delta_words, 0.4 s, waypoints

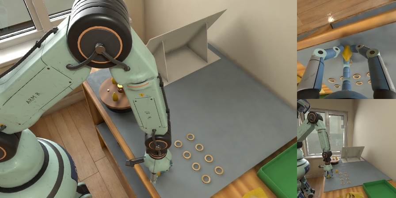R 22 816 358, 0 100 0, 26 0 96, 18, tips 0 -16 146, 15 9 146, -15 9 146. Base. Camera 844, -1 76 65, 100 1 0

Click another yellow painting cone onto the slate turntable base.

R up 29 close 16t500523486i472483478m529483478 B500500500
